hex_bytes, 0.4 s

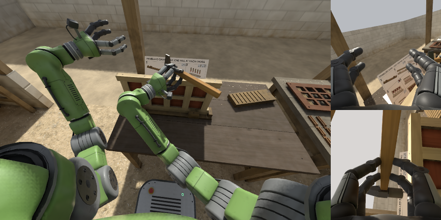R 54 312 441, 74 -5 68, 11 99 -4, 17, tips 20 -14 145, 18 19 146, -18 14 144, -18 -17 147. L -207 194 531, 72 -7 69, 68 25 -69, 95, tips 18 55 147, 18 -55 146, -18 -55 147, -18 55 147. Base. Head 6 53. Camera 1406, 0 80 60, 100 0 0

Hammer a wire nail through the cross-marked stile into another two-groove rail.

8B21786E2800800800FE28008008008008008008007FA8018008058007FC7F77F480080080040C800800800800800800800800800800800800800800800800800
